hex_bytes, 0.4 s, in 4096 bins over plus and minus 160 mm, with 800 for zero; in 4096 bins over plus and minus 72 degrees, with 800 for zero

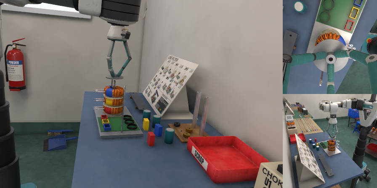R -100 178 929, 0 100 0, -100 0 -9, 18, tips 0 -14 199, 14 8 200, -14 10 200. Base. Camera 373, 2 27 96, 100 -9 0

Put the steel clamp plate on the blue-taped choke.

7FB80380F800800800FB3800800800800800800800800800800800800
